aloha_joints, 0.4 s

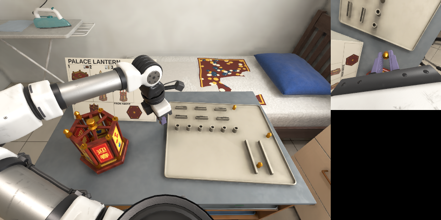R joints -74 105 85 128 75 75 4, 630 15 188, 10 -15 -98, -86 -52 -1, 17. Torso joints 633. Base. Head 0 47. Camera 250 0 644, 68 0 -73, 0 -100 0
[-1.284, 1.831, 1.475, 2.238, 1.304, 1.302, 0.072, 0.15, 0.633, 0.000, 0.000, 0.000, 0.001, 0.822]

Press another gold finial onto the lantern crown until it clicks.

[-1.586, 1.802, 1.381, 2.261, 1.223, 1.403, 0.335, 0.00, 0.633, 0.000, 0.000, 0.000, 0.000, 0.822]
